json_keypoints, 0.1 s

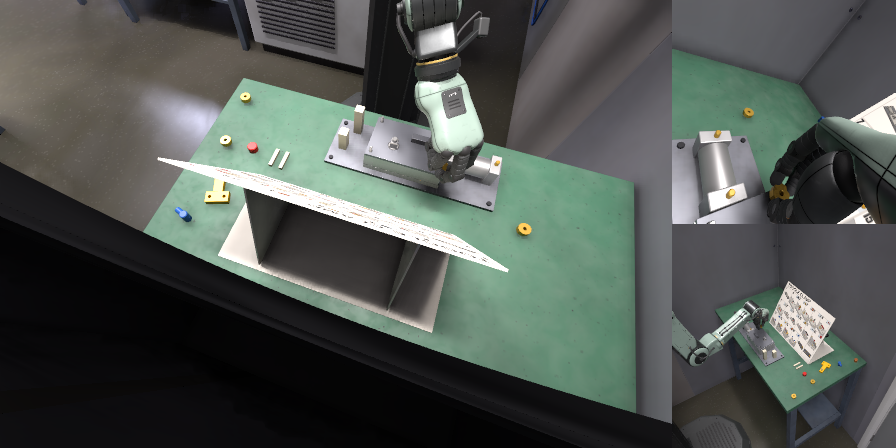R 587 204 900, 2 2 -100, 76 65 2, 13, tips 20 40 148, 32 71 150, 8 72 149, -14 51 67. Base. Camera 978 136 1405, -37 -14 -92, -33 94 -1
{"arm": {"points": [584.6, 202.1, 1019.8, 574.0, 193.3, 899.4, 599.2, 214.8, 900.2], "thumb": [19.6, 39.7, 148.3], "index": [31.6, 71.5, 149.7], "middle": [7.7, 72.3, 149.5], "ring": [-13.6, 50.8, 67.4]}, "base": [0.0, 0.0, 0.000]}

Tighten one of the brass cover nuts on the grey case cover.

{"arm": {"points": [584.7, 202.4, 1020.8, 578.3, 198.6, 900.6, 595.7, 209.3, 901.0], "thumb": [21.4, 59.3, 141.7], "index": [29.5, 61.4, 146.1], "middle": [7.1, 62.7, 145.6], "ring": [-13.5, 50.9, 67.3]}, "base": [-0.1, 0.0, 0.000]}
